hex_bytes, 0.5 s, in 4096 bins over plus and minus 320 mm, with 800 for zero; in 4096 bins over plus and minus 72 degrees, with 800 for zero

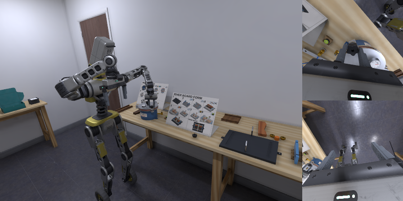R -210 262 810, 0 100 0, -64 0 -77, 110. L -39 543 1394, 0 100 0, -98 0 22, 34. Base. Camera 699, -3 33 94, 100 9 0

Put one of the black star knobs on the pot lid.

80080080080080080000080180081B800800800C75800800800
